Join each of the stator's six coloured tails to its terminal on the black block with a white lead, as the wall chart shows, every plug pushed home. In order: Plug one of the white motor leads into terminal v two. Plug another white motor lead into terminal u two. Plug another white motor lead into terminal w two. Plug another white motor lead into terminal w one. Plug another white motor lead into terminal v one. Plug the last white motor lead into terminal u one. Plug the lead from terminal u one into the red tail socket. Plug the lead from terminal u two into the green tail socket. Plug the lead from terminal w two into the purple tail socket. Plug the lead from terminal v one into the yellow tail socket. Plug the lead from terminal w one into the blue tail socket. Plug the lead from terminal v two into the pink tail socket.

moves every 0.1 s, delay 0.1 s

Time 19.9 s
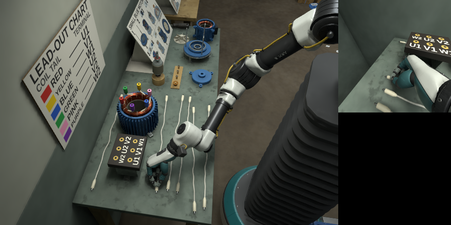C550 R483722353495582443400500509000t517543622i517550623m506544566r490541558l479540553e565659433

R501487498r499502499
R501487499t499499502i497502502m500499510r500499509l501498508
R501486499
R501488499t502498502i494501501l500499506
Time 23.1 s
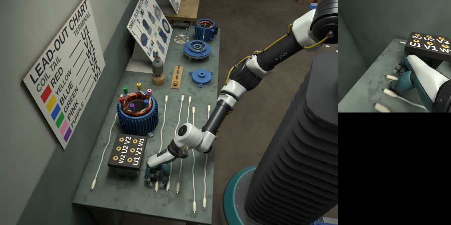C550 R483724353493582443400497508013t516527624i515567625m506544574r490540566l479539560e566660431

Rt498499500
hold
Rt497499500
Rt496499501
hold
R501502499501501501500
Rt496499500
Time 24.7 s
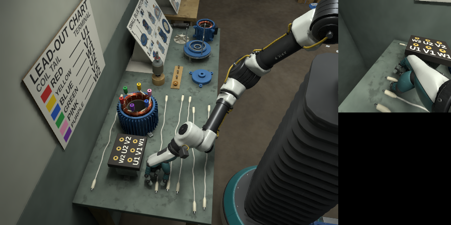C550 R483721353492584446400497509015t511525624i515567625m506544574r490540566l479539560e565659433

R508494494516500498500t502500500
R508494495516501498500i500501500
R508494495516501497500
R508494495516500497500i500502500
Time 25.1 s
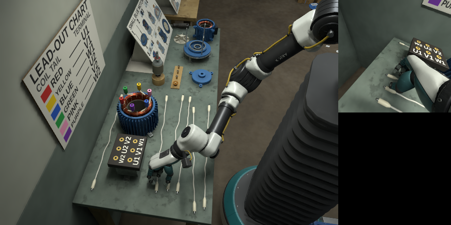C550 R486718352495594466400498509015t515525625i515568625m506544574r490540566l479539560e565661428

R507494494516500498500t500499500
R507494495516500498500
R507495495514500498500
R506495496512500498500
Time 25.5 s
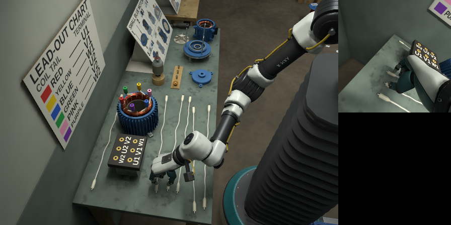C550 R489717351498599487400499509017t515524625i515569625m506544574r490540566l479539560e567663418

R504497497509500499500
R502497499506500499500
hold
R501498500
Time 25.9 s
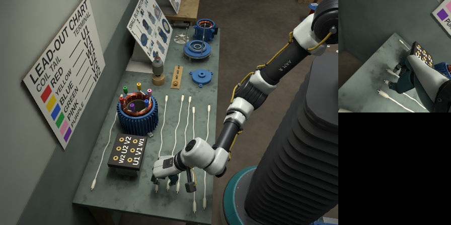C550 R490716351500600500400500509017t515524625i515570625m506544574r490540566l479539560e567665411

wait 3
Rt500498500i499503501
Rt500489501i499513502
Rt500476501i499525501
Rt500470499i500528498
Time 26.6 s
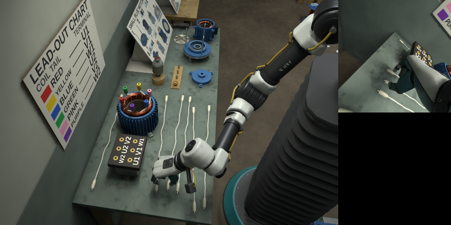C550 R490716351500600501400500509023t515521625i515575626m506544574r490540566l479539560e567665411

Rt501475497i501521496
Ri501511497
hold
hold
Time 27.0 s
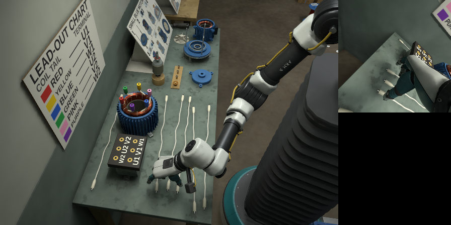C550 R490716351500600500400500509069t515489623i515604624m506544574r490540566l479539560e567665411

hold
Rt500510501i500490502
Rt500515502i500489502
Rt499508501i500491501
Rt499505500i500494500
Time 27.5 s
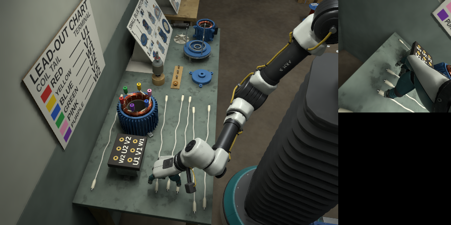C550 R490716351500600500400500509055t516499625i515596625m506544574r490540566l479539560e567665411

Rt500503500
Rt500513500i500488501m500500498r500500499l500500498
Rt500503500i500495500m500499500r499500500l500499500
Rt500511500i500488499m500500498r500500499l500500499
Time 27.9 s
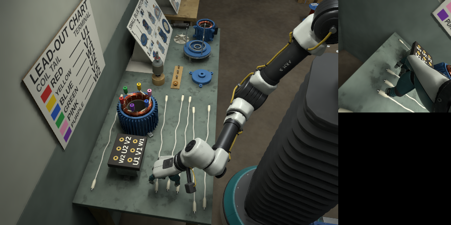C550 R490716351500600500400500509042t515507625i515586626m506544573r490540565l479539559e567665411

Rt501498497i500498489m500500501r500500501l500500501
Rt502504489i501495482
Rt501505483i501497485
Rt500507486i500500493
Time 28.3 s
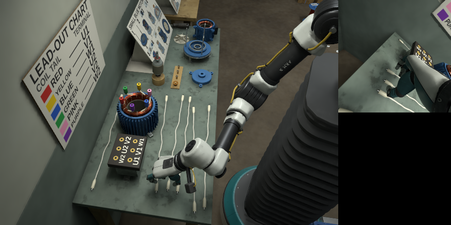C550 R490716351500600500400500509033t517512618i516578611m506543574r490540566l479539559e567665411

Rt499502493i500498499
Rt499502498
R501499500t500503499i501494499m500500499r500500499l500500499
R498501500t500509498i501490497m500500497r500500497l500500498
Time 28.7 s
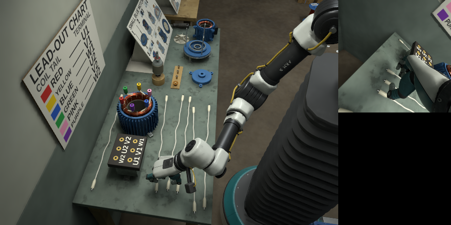C550 R490716351500600500400500509027t516517607i516575608m506543574r490540566l479539560e567665411

R495504500t501505499i501495500m500500501r500500501l500500501
R492505501i500497501r500500501l500500501
R491506501i500498501m500500502
R490507502t500501500
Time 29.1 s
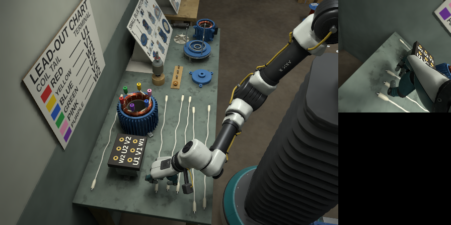C550 R488718351500600501400500509018t517523606i517568607m506543574r490540566l479539560e566664410

R491507502t500503500i500499500
R492506501t500501500i500499500
R494504500t500505499i501495498m500500498r500500498l500500498
R497502500t500502500i500500501m500501500r500500501l501500500
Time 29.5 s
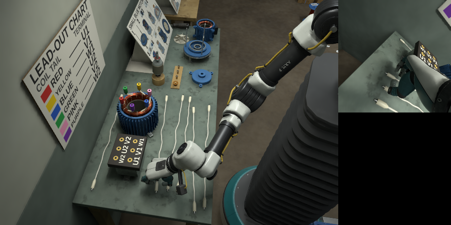C550 R484721352501600500400500509015t517525606i517566607m506543574r490540566l479539559e565664408

Rt500503499i500497499m500500499r500501500
Rt500500501i499502501m500500501r500500501l500500501
R501498500
hold
Ri500501500
hold
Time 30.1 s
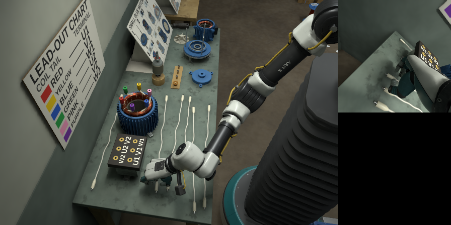C550 R483722352500600500400500509012t517528607i517566608m506544574r490540566l479539560e564663407

hold
R501499500499502501500
R500499500498504501500
R501500501496506502500
R500500501495508502500
R501501501494510503500
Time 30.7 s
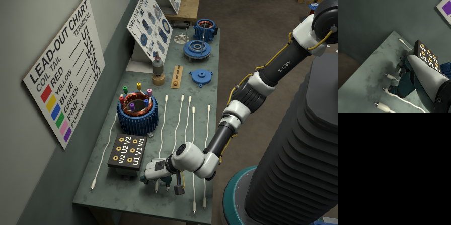C550 R483722352499600498401499513012t517528607i517566608m506544574r490540566l479539560e565664408

R500501501494512503500
R501502501494512503500
R501502501494512503500
R501501501494511503500
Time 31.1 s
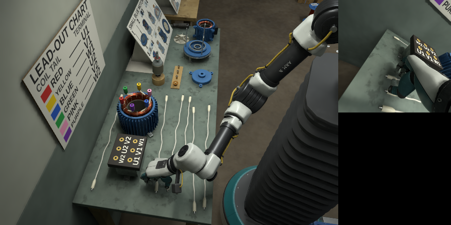C550 R483723352494599490404497528012t517528607i517566608m506544574r490540566l479539560e566664407

R501501501494509503500
R501500501496506502500
R501500500498504501500
R501502500
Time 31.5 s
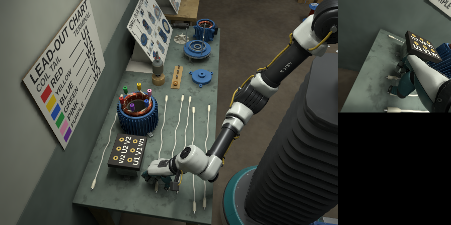C550 R483724352489598483409497540012t517528607i517566608m506544574r490540566l479539560e567665407

R501505499
R501506500
R501505499
R501505500
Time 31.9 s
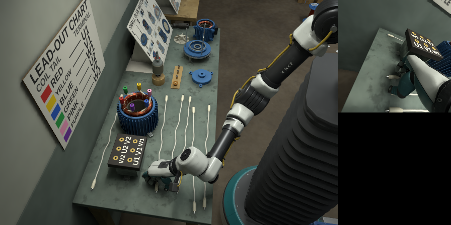C550 R483726352488598483409497542012t517528607i517566608m506544574r490540566l479539560e568665406

R501504500
R501504500
R501504501
hold
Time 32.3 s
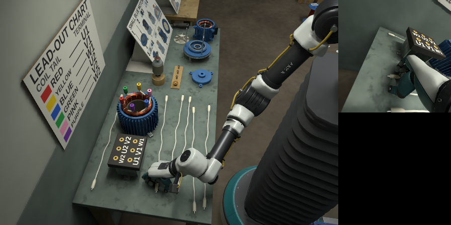C550 R482728352489598483409497542012t518528607i517566608m506544574r490540566l479539560e568665405

Rt499499500
R501500500500500501500
hold
hold
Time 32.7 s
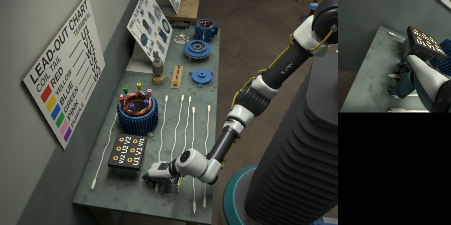C550 R482729352489598483409497542012t518527606i517566608m506544574r490540566l479539560e568665405

hold
R501500500
R501501500t499500501
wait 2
Rt499504501i500495500
Rt500504500
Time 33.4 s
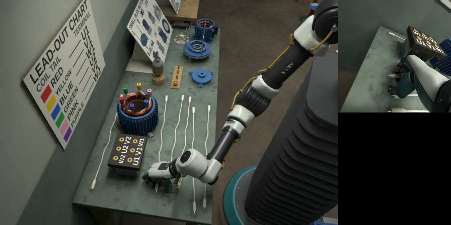C550 R483729352488598483409497542012t518528606i517566608m506544574r490540566l479539560e568665405

Ri501495500
Rt500503500i501495500
Rt500502501i501495500
Rt500502501i500495500
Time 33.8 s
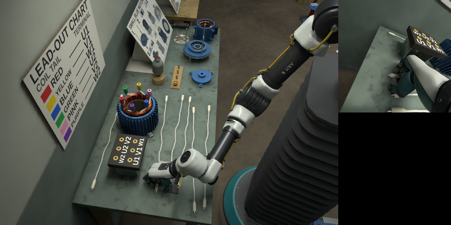C550 R483729352488598483409497542005t518532605i518560608m506544574r490540566l479539560e568665405

Ri500497500
Rt500501500i500499499m500500499r500500499
Rt500502499i501497498m500500497r500500497l501500497
hold
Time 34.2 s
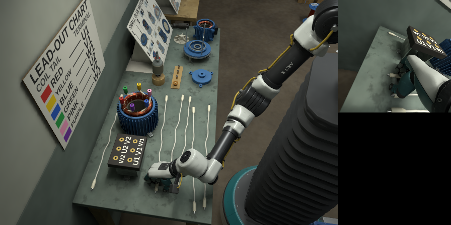C550 R483729352488598483409497542002t518533606i518557608m506543574r490540566l479539560e568665405

Rt500503499i501495498m500500497r500500497
Rm500500497r500500497l500500497
Rm500500497r500500497
Rm500500497r500500497l500500498
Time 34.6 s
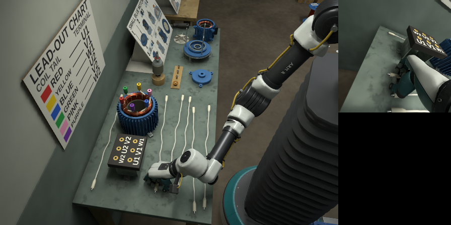C550 R483729352488598483409496542001t518534605i519557608m506544570r490540562l479539556e568665405

hold
Rm500500497r500501498l500501499
R501499500
R501497500
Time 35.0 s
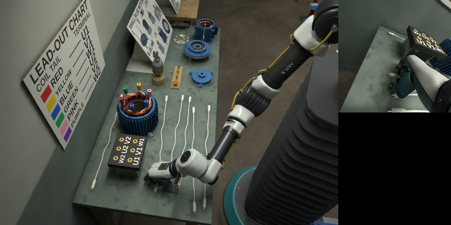C550 R483729352488598483409496542001t518534606i519557608m507544566r490540559l479540554e568665405

R501495500t499502499m500501499r499501499l500501499
R501492499i500496498
R501489499t499501500i500497499m500500501r500501500
R501488499m500500502r500500501l500500501
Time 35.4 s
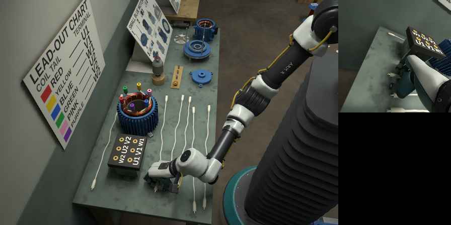C550 R483727352488598483409496542001t518534606i518557608m507545565r490541558l478541553e568665405

R501488500m500500502r500500502
R501489500t500501499m500500502l501499502
R501489499
R501488499
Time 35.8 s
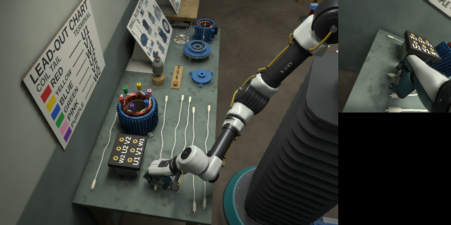C550 R483723352488598483409496542002t518534606i518557608m507544567r490541560l479540554e568665407

R500488500
R500489500
R501492500
hold
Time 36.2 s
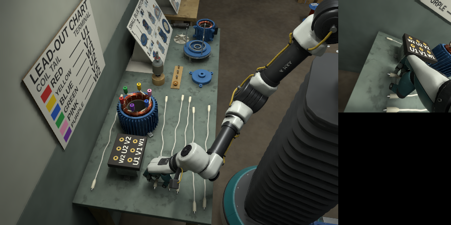C550 R483720352488598483409496542002t518534606i518557608m507544567r490541560l479540555e567665408

hold
hold
hold
hold
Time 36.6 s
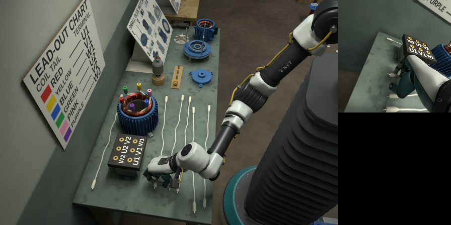C550 R483719352488598483409496542002t518534606i518557608m507544567r490541560l479540555e567665409

R501497500t500502498i501496498
R501495500t500504497i501495497m500500499r500500499l500501499
R502494499i501494497m500500497r500501498l500501498
R502493499t500505498i501493497r500501497
